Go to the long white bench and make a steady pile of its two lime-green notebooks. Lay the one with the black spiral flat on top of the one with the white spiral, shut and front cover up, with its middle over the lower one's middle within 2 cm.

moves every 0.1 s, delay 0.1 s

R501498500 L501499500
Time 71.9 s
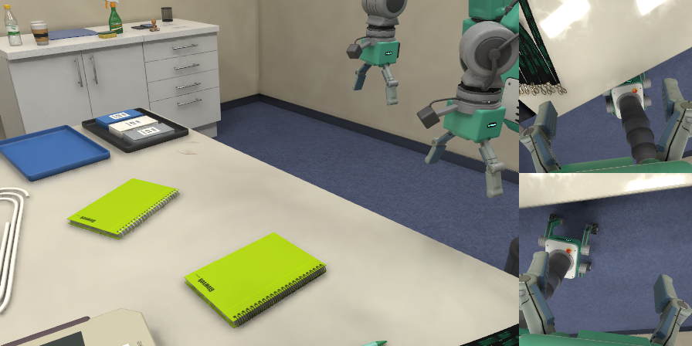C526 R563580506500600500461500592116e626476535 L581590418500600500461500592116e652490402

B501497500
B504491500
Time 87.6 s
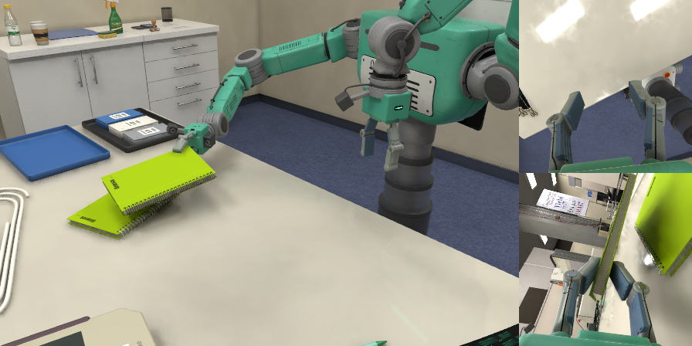C526 R443614502471500404500600500015e489588628 L553590442500600500460500592059e618482448

R461496505499502500500e495485476
R474496503499502500500e498492482
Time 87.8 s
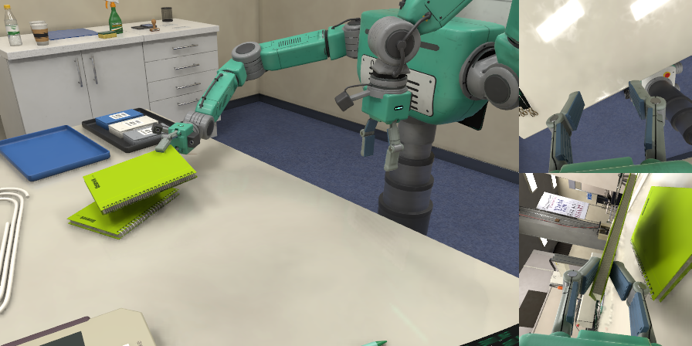C526 R435614502470500405500600500015e487582623 L553591442500600500460500592059e618482448

R488497502e500499490
Re500500494
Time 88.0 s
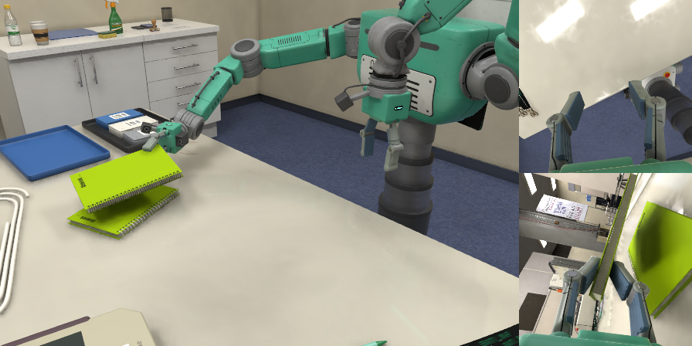C526 R426614503468500405500600500015e486579620 L553591442500600500460500592059e618481448

hold
R502497500499500501500
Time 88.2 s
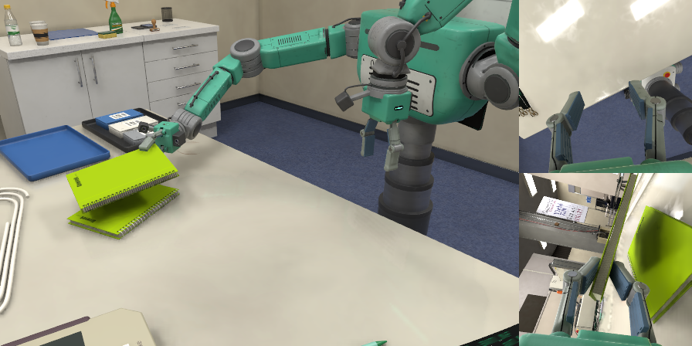C526 R424614503468500405500600500015e486579619 L553591442500600500460500592059e618481448

R502498501
R503505501500500500500
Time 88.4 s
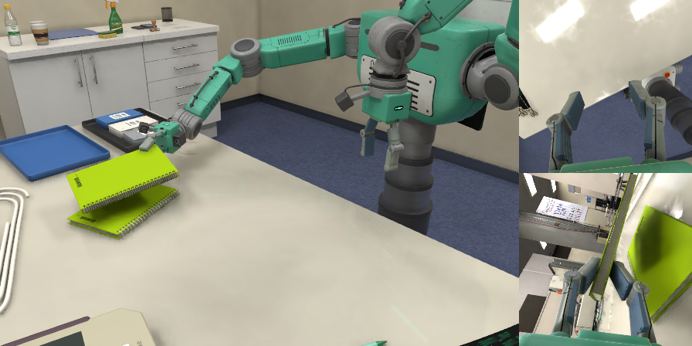C526 R425614503468500405500600500015e486579619 L553591442500600500460500592059e618482448

R505512501502500499500e501507497
R504513501502500499500e502507497
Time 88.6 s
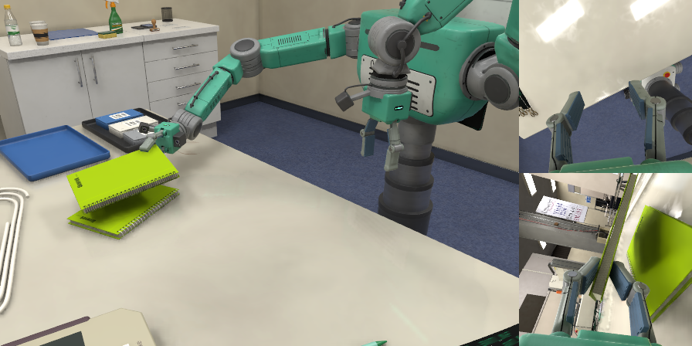C526 R425615503468501405500600501015e486579619 L553591442500600500460500592059e619482448

R503511501503500499500e501503496
R502506500507500498500e498489493
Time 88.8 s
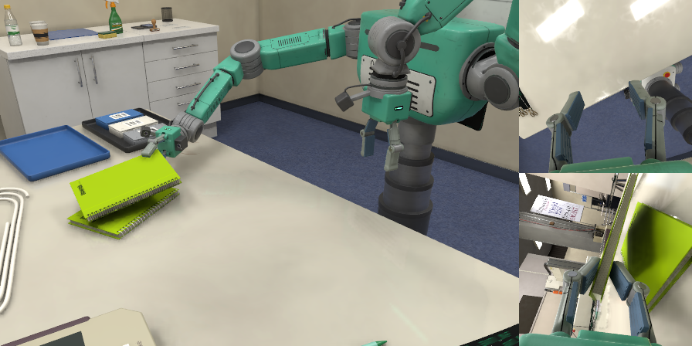C526 R426619504468504405501600504015e486581619 L553591442500600500460500592059e619482448

R502503498513500496500e496477491
R502504498518500494500
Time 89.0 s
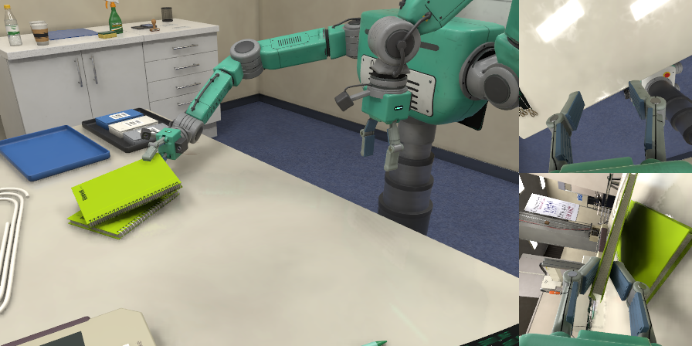C526 R426621504468507405502600506015e486579618 L553591442500600500460500592059e618482448

R502504499519500493516
R501502499516500494500
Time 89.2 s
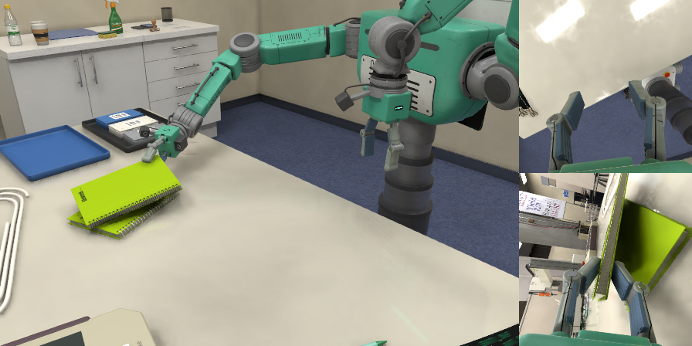C526 R426622503469521407506598520015e485573617 L553591442500600500460500592059e618482448

R500500498512500496538
R500500497508500498500
